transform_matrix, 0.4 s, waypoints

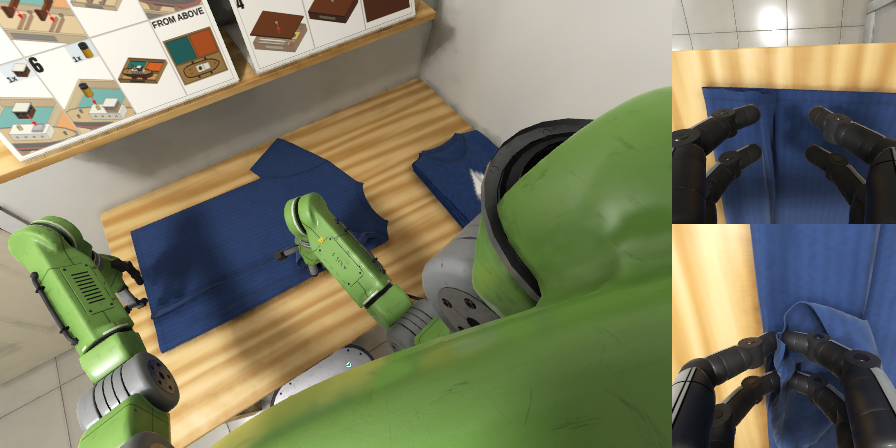R 384 -143 852, 0 0 -100, 100 -6 0, 0, tips 18 -9 144, 18 6 143, -18 7 143, -18 -7 144. L 509 276 910, -9 0 -100, 99 -6 -9, 38, tips 19 27 146, 18 -27 147, -18 -27 146, -18 27 146. Base. Camera 88 -32 1662, 40 -24 -89, -51 -86 0
right matrix: 0.058 0.998 -0.003 0.384 0.998 -0.058 0.003 -0.143 0.002 -0.003 -1.000 0.852; gripper: 0.000; thumb: 0.018 -0.009 0.144; index: 0.018 0.006 0.143; middle: -0.018 0.007 0.143; ring: -0.018 -0.007 0.144
left matrix: 0.060 0.994 -0.088 0.509 0.998 -0.060 0.002 0.276 -0.003 -0.088 -0.996 0.910; gripper: 0.038; thumb: 0.019 0.027 0.146; index: 0.018 -0.027 0.147; middle: -0.018 -0.027 0.146; ring: -0.018 0.027 0.146
base: 0.000 0.000 0.000

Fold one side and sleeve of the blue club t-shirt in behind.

right matrix: 0.067 0.998 -0.004 0.386 0.998 -0.067 0.001 -0.145 0.001 -0.004 -1.000 0.856; thumb: 0.018 0.013 0.131; index: 0.018 -0.025 0.123; middle: -0.018 -0.024 0.123; ring: -0.018 0.024 0.123
left matrix: 0.060 0.994 -0.088 0.510 0.998 -0.060 0.002 0.276 -0.003 -0.088 -0.996 0.910; index: 0.018 -0.027 0.146
